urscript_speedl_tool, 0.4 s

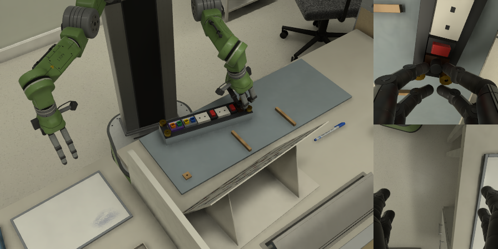R -421 1037 868, 0 100 0, 60 0 -80, 126, tips 18 -74 147, 18 74 147, -18 74 147, -18 -74 147. L 179 1051 1067, 22 97 14, -55 0 83, 17, tips 19 16 147, 18 -17 147, -18 -10 145, -18 10 145. Base. Camera 1129, -1 74 67, 100 2 0

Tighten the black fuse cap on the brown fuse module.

speedl(in_tool([0.000, 0.000, 0.000, 0.00, 0.00, 0.00]), a=5) # right
rq_move(0) # right
set_thumb([0.000, 0.000, 0.000]) # right
set_index([0.000, 0.000, 0.000]) # right
set_middle([0.000, 0.000, 0.000]) # right
set_ring([0.000, 0.000, 0.000]) # right
speedl(in_tool([0.000, -0.008, 0.001, 0.12, 0.00, 0.43]), a=5) # left
rq_move(255) # left
set_thumb([0.001, -0.023, -0.010]) # left
set_index([0.000, 0.039, -0.015]) # left
set_middle([0.000, 0.036, -0.016]) # left
set_ring([0.000, -0.035, -0.016]) # left
set_base([0.000, 0.000, 0.000])
